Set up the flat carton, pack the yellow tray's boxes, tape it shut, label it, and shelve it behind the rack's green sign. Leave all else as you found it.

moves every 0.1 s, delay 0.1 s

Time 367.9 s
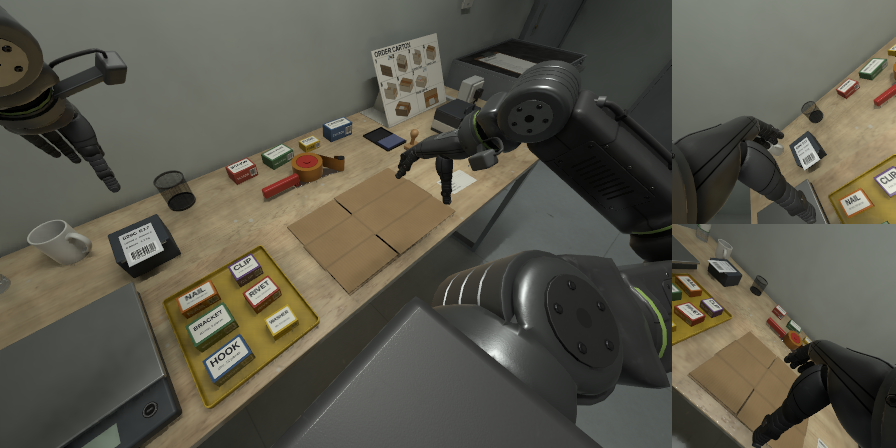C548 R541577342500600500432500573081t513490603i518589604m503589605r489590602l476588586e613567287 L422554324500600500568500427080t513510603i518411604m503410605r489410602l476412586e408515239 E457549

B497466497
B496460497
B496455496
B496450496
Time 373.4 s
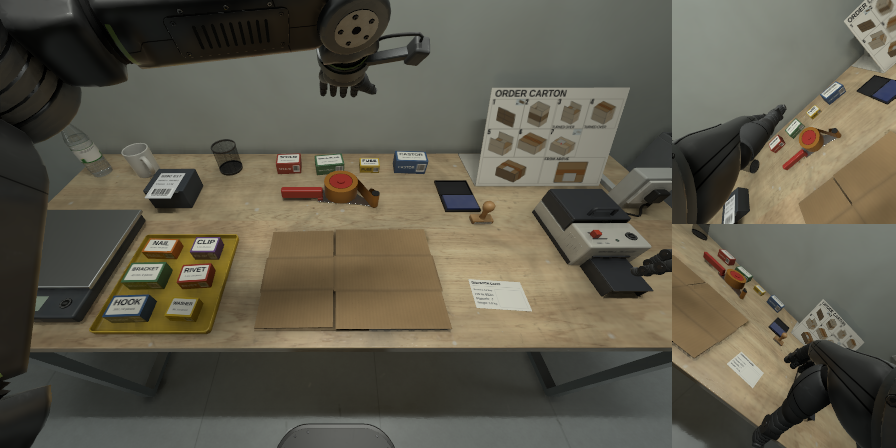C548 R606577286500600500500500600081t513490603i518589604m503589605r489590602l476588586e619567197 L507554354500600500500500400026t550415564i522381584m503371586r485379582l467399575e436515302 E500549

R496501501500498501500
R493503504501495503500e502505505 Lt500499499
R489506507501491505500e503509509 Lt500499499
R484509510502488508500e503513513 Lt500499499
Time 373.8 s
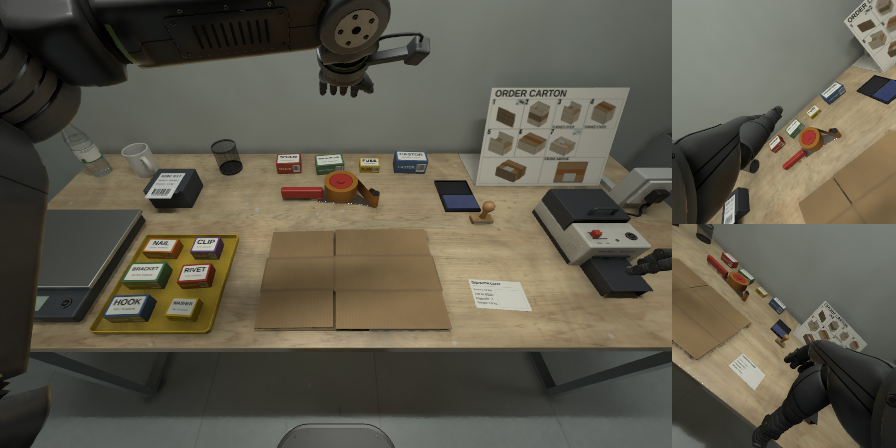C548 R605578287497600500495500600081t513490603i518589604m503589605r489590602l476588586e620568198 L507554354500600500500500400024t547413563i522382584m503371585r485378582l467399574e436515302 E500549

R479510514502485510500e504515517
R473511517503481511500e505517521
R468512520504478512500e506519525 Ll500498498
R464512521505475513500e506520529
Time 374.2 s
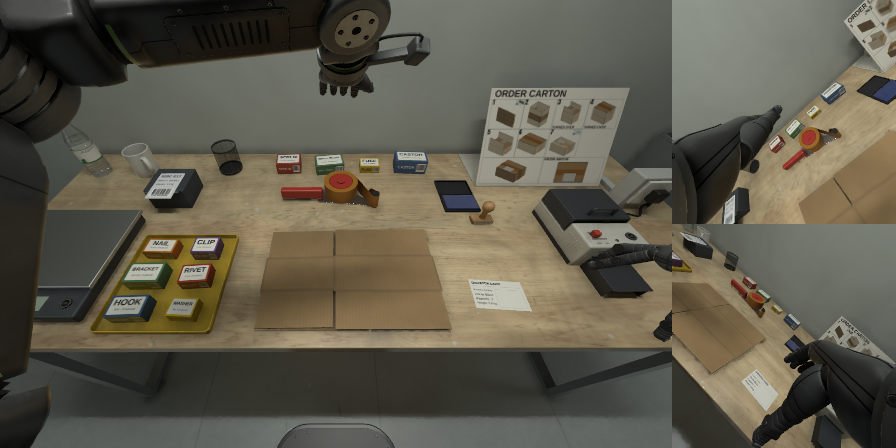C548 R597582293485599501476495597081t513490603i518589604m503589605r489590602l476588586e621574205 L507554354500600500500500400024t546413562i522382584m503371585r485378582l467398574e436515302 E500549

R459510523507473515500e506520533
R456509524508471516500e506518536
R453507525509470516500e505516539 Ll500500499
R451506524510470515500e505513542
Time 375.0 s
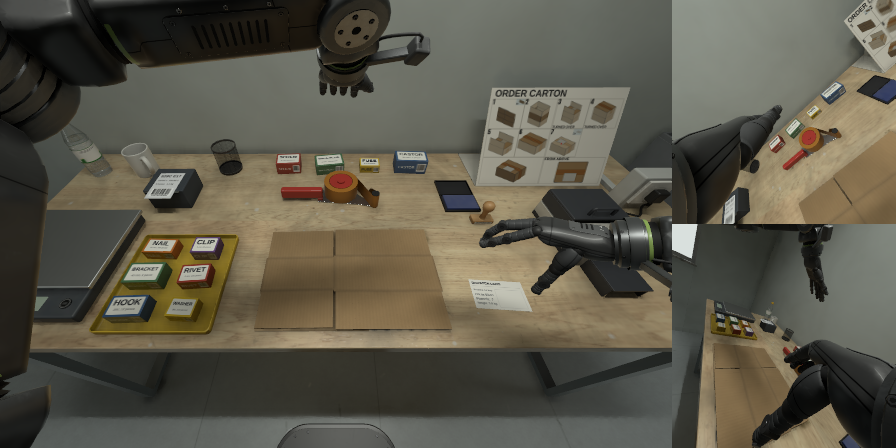C548 R566587308454589498428464560081t513490603i518589604m503590605r489590602l476588586e625581230 L507554354500600500500500400024t546413562i522382584m503371585r485378582l467398574e436515301 E500549

R462506519510480511500e503493539 Ll500499499
R468509518510483509500e503490536 Ll500498498
R474511518509487508500e503486532
R482513518509491505500e503482528
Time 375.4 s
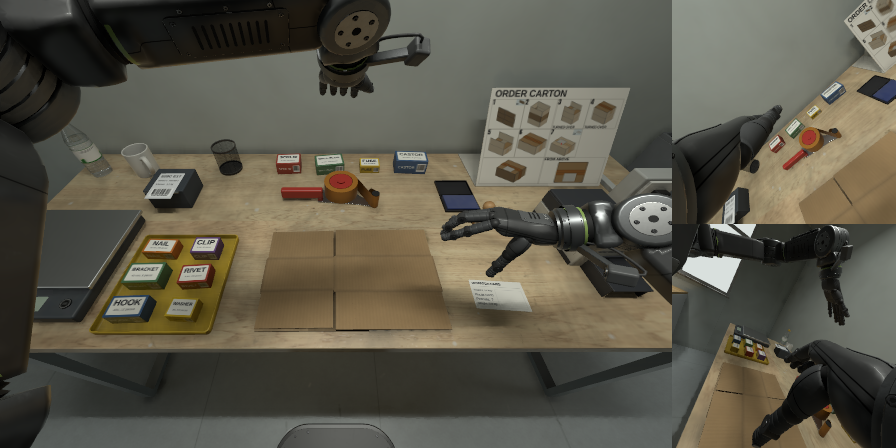C548 R554590315445583496422450539081t513490603i518589604m503590605r489590602l476588586e626578243 L507554353500600500500500400024t546413562i522382584m503371585r485378582l467397572e436514301 E500549

R490516519508495503500e504479523
R497518519508498501500e504478518 Ll500500499
R505520518508501500500e504477514
R512520518507504498500e504478509
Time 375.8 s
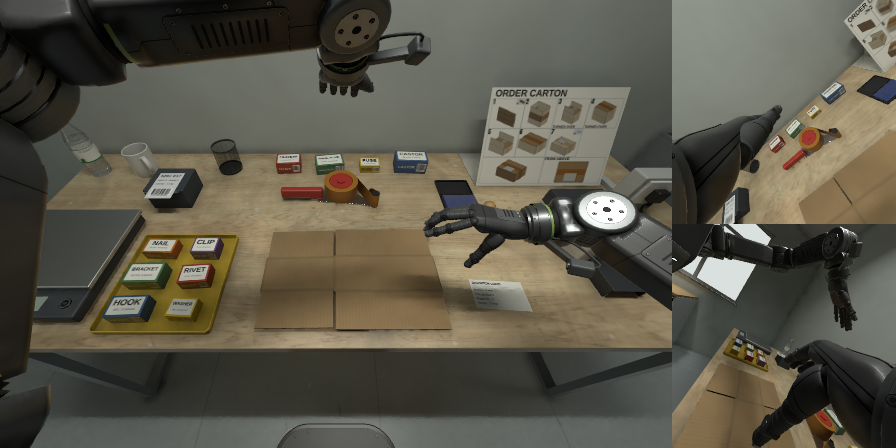C548 R552595321443582500422445530081t513490603i518589604m503590605r489590602l476588586e627571250 L507554353500600500500500400024t546413562i522382584m503371585r485378582l467398573e436514301 E500549

R518521517507506497500e504479506 Ll500500499
R522521516506507496500e503481503 Ll500500499
R526520514506508495500e503483501
R527519512505509495500 Ll500500499
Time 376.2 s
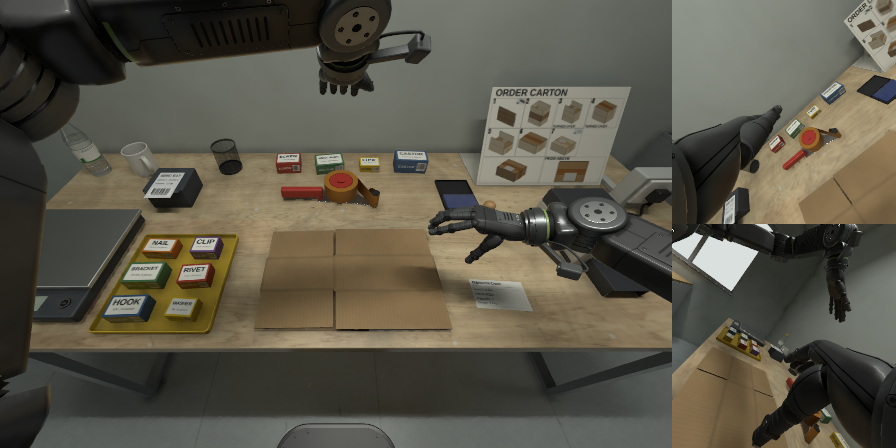C548 R559602327446583510422446532081t513490603i518589604m503590605r489590602l476588586e628564251 L507554353500600500500500400024t546413562i522382584m503371585r485378582l467400575e436514301 E500549

R527517510505509495500e502488498 Ll499497496
R526515508504508495500
R523512506504507495500
R519511504503506496500e502493498
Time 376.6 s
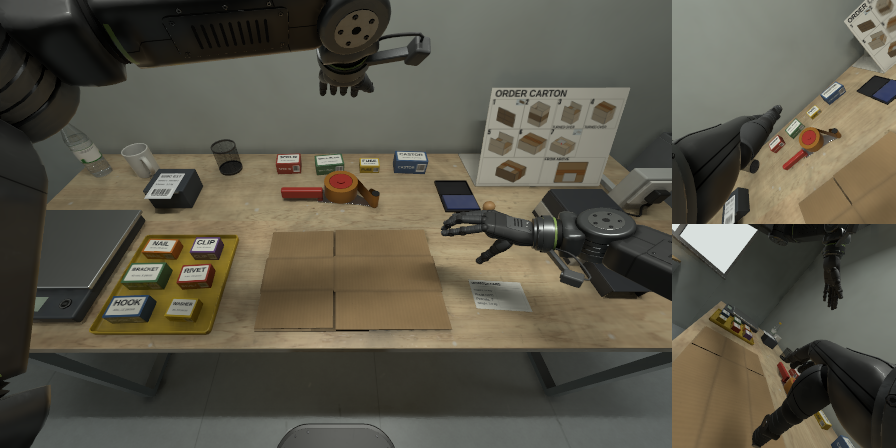C548 R568608331451585519423448537081t513490603i518589604m503590605r489590602l476588586e629561249 L507554353500600500500500400024t546413562i522381584m503371585r485378582l467399574e436515301 E500549

R515508502502505496500
R510504501
R505502500
hold
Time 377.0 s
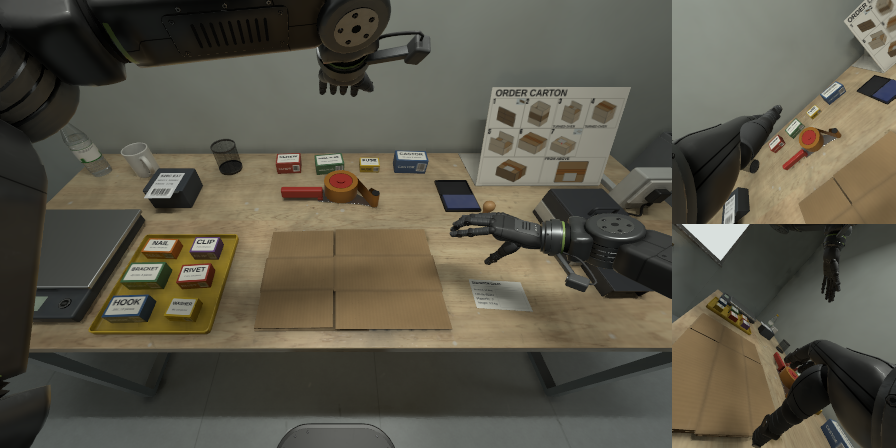C548 R573610332455587522423450539081t513490603i518589604m503590605r489590602l476588586e630559249 L507554353500600500500500400024t546413562i522381584m503371585r485378582l467399574e436514301 E500549

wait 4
R498498498
hold
R498498498
hold
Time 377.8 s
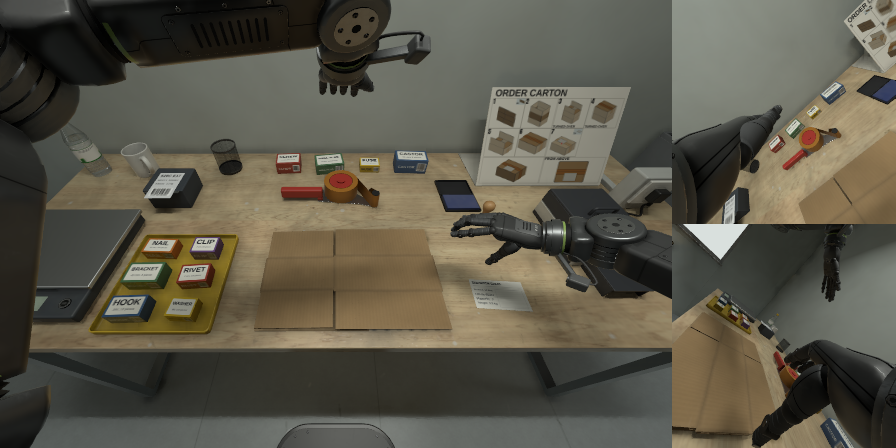C548 R573610332455587522423450539081t513490603i518589604m503590605r489590602l476588586e630558249 L507554353500600500500500400024t546413562i522381584m503371585r485378582l467399574e436514301 E500549

hold
Rt500504501i500496501m500496500r500496500l500497502 L490502495500503500500e490497497
Rt500510501i500490501m500490500r500490500l500493504 L480505491499507501500e478493491
R499500499t500511501i500488501m500488500r500488500l500491504 L466509485498513501500e462493486
Rt500513500i500488500m500488500r500488500l501490504 L457512481498517501500
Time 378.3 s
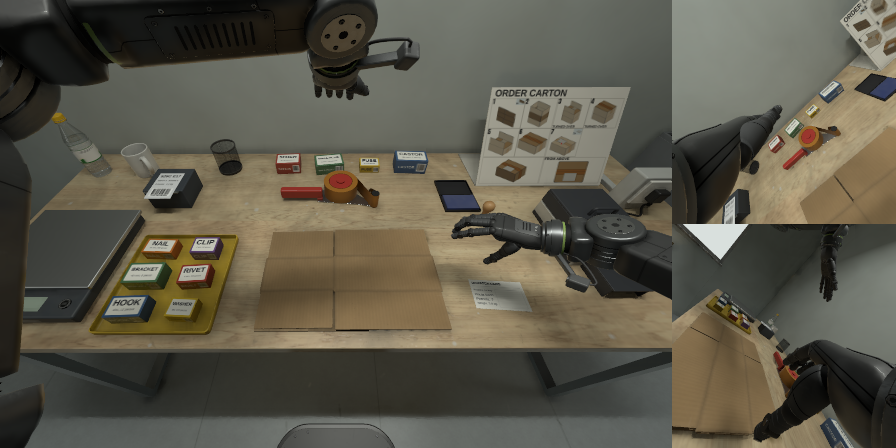C548 R572610332455587522423450539070t513498605i518580606m503581605r490581602l476582589e629558248 L502556351499600499494499400024t546413562i522381584m503371585r485378582l467399574e430513299 E500549

R499501499t500511500i500489500m500488500r500488500l501491503 L452515480497519502500
R499501499t500512500i500489500m500488500r500488500l500490502 L450519481497519502500
R499502500t500513500i500489500m500488500r500488500l500487501 L452522483497519502500e450520482
R499502500t500512500i500489500m500488500r500488500l500488500 L455524484497520502500
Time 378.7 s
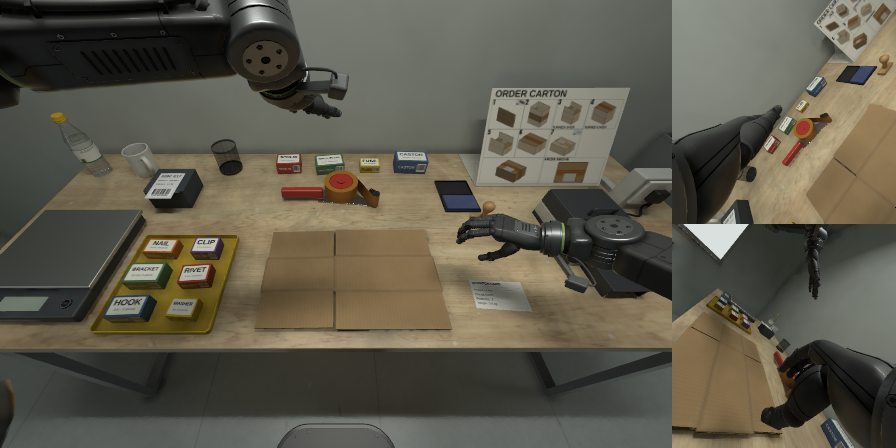C548 R573611332455587522423450539042t513512605i518566606m503567605r490567602l477569592e630559249 L487562346497600497472496404024t546413562i522381584m503371585r485378582l467399574e412517293 E500549

R498503500t500510500i500489500m500489500r500489500l500490499 L457525485497520502500
R498503500t500505500i500494500m500495500r500495500l500497500 L458525485497520502500
R497504500t500503500i500496500m500496500r500496500l500496500 L458525485497519502500
R497504500t500499500m500499500 L458526486497519503500
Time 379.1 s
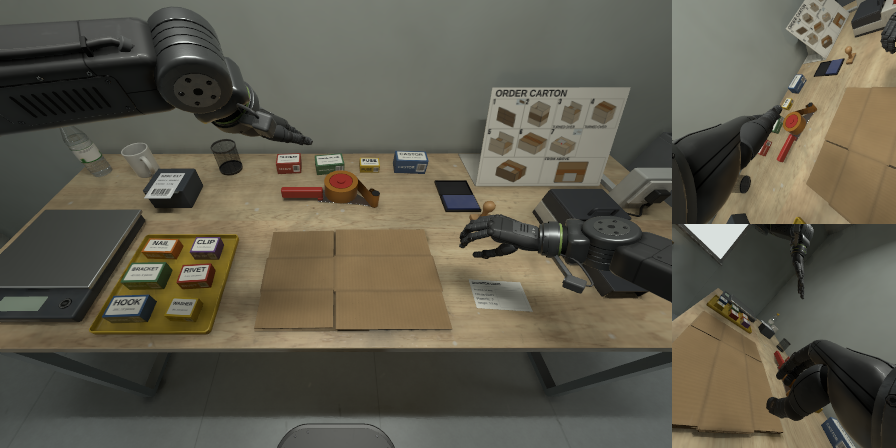C548 R573612333455587522423450539024t513521605i518557606m503557605r490557602l477560592e629559250 L473570341494600495451493413024t546413562i522381584m503371585r485378582l467399574e398526286 E500549

R497505500t500506499i500495499m500497500 L461527487497520503500
R498506500t500502500i500499500m500499500 L463528487497520503500
R498507501t500505499i500497499m500498499 L466530487497520502500
R498507501t500500501i500502500m500500499 L467532487497520502500e480520480
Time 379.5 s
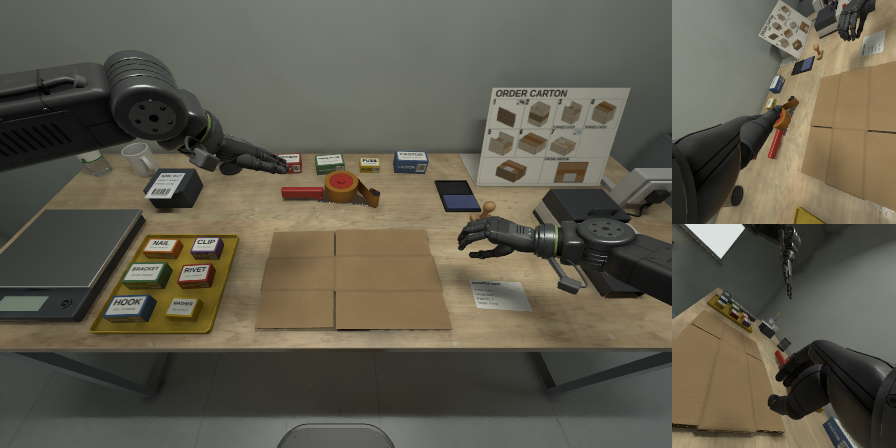C548 R572614333455587522423450539018t513524604i518554605m503555605r490556602l477558592e629561251 L461579337489599494433489426024t546413562i522381584m503371585r485378582l467399574e388534279 E500549

R498507500t500499500m500501500 L468533487497520502500
R498507499t500499500 L469534487497519502500
R498508499m500500501 L470534489497519502500
R498508500 L471535491497519502500
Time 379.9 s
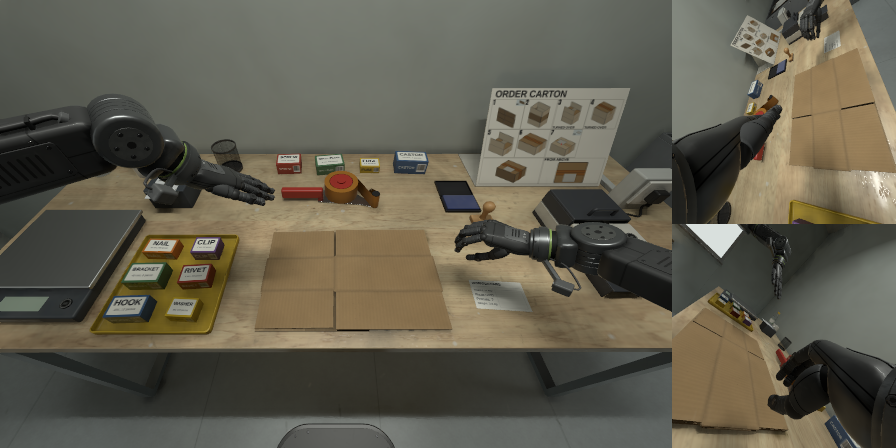C548 R572617333455587522423450539020t513523604i518555605m503556605r490556602l477558592e629562252 L451591333486599494419485444024t546413562i522381584m503371585r485378582l467399574e383541273 E500549

R499509501 L472535492497520502500
R499509501 L474535493497520503500
R499510501 L476535493498520503500
R498510501 L478535495498519502500
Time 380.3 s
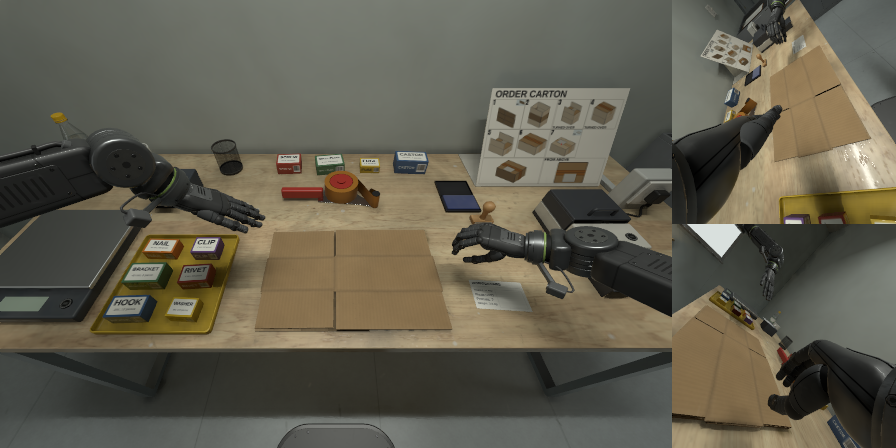C548 R571620334455587522423450539019t513523604i518556605m503555606r490556602l477558592e628564253 L442602331482598494409481464024t546413562i522381584m503371585r485378582l467399574e381546270 E500549

R497511502 L479536497498515502500
R497513502 L480538500498511501500e502509504
R496516503e496515506 L483542500499507501500
R495520504 L485546500
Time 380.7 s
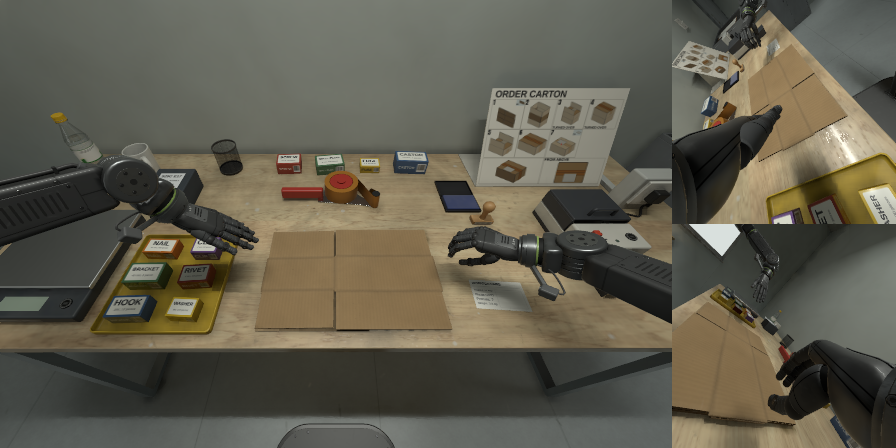C548 R570624335455587522423450539019t513523604i518556605m503555606r490556602l477558592e627566255 L435615331480598495405479479024t546413562i522381584m503371585r485378582l467399574e381550271 E500549

R495524504e493523506 L487549499
R495525504 L487548499
R495523503 L489541499
R496517502e493517503 L491532499
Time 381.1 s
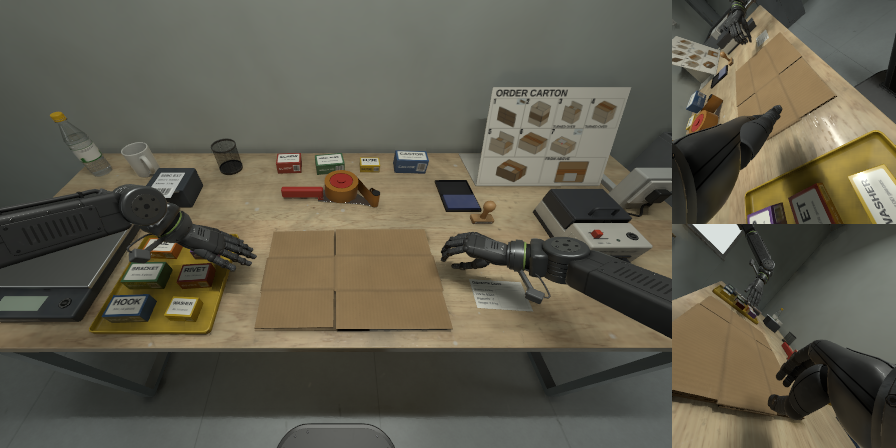C548 R569632337455587522423450539019t513523604i518556605m503555606r490556602l477558592e625573257 L431630331480598495404479480024t546413562i522381584m503371585r485378582l467399574e382554272 E500549

R497510501 L494519498
hold
hold
hold
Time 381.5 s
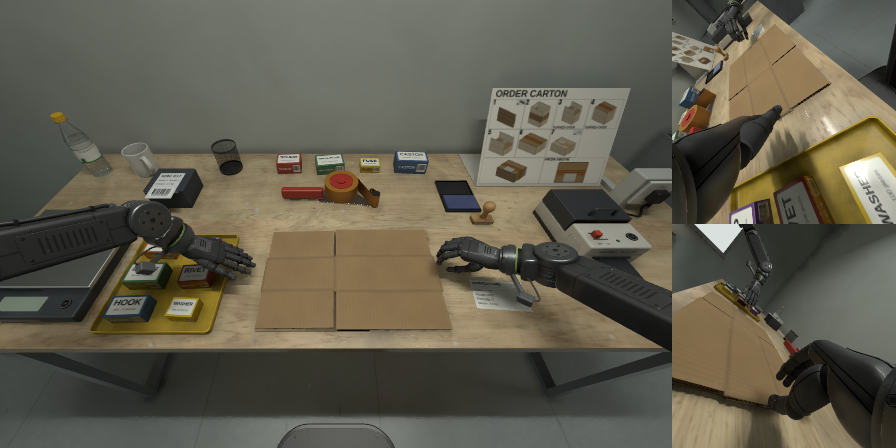C548 R568635337455587522423450539019t513523604i518556605m503555606r490556602l477558592e624576257 L430636330480598495404479480024t546413562i522381584m503371585r485378582l467399574e382556272 E500549

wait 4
R501499499
hold
L500499499
hold
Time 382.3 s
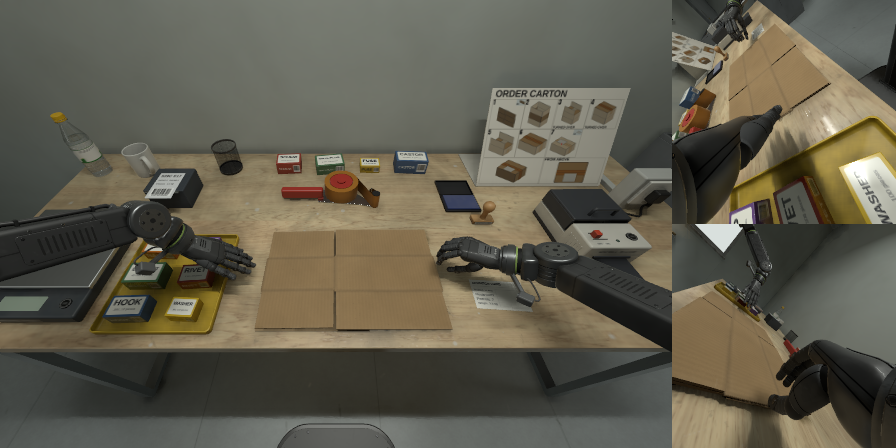C548 R568635337455587522423450539019t513523604i518556605m503555606r490556602l477558592e624576257 L430636331480598495404479480024t546413562i522381584m503371585r485378582l467399574e382556272 E500549

hold
R499505500 L501506499
R498511501 L502512499
R497517503e492517504 L503519499
R496520503 L504522498
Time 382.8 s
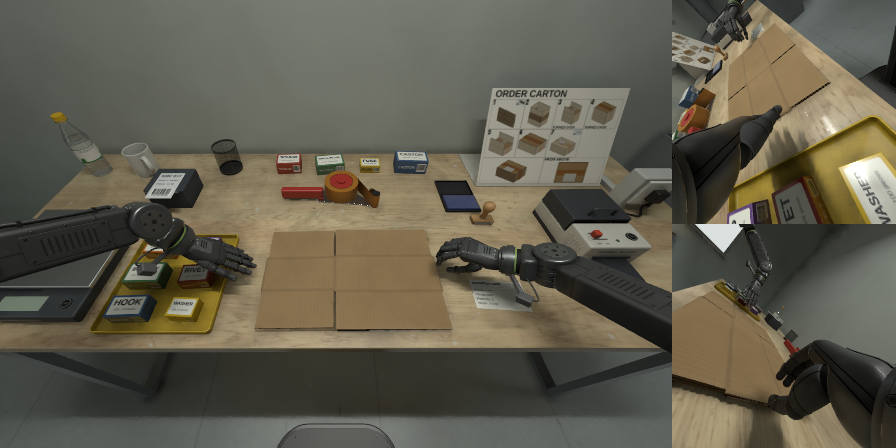C548 R568637338455587522423450539019t513523604i518556605m503555606r490556602l477558592e623578258 L430638331480598495404479480024t546413562i522381584m503371585r485378582l467399574e383558273 E500549

R495519502e490521502 L504522498
R495515500 L503518498
R495509499 L503512498
R494504499e496509499 L502507498
